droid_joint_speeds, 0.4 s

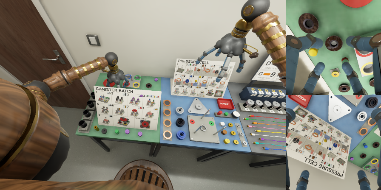R joints 35 74 -63 90 72 -116 -44, 751 -214 1236, 0 0 -100, 0 100 0, 195, tips 0 -110 179, 109 0 179, 0 109 179, -109 0 179. L joints 68 64 -98 98 63 -87 -111, 639 400 934, 0 0 -100, 81 59 0, 74, tips 0 50 179, 43 0 179, 0 -43 179, -43 0 179. Torso joints 486. Base. Camera 107 24 1720, 54 18 -82, 31 -95 0

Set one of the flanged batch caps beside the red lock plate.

[0.00, 0.00, 0.00, 0.00, 0.00, 0.00, 0.00, 0.00, 0.000, 0.000, 0.000, 0.000, 0.000, 0.000, 0.000, 0.000, 0.000, 0.000, 0.000, 0.000, -0.01, -0.03, -0.03, -0.05, -0.03, 0.04, -0.05, 0.69, 0.000, -0.012, 0.000, -0.008, 0.000, 0.000, 0.000, 0.008, 0.000, 0.008, 0.000, 0.000, 0.000, 0.000, 0.000, 0.000]
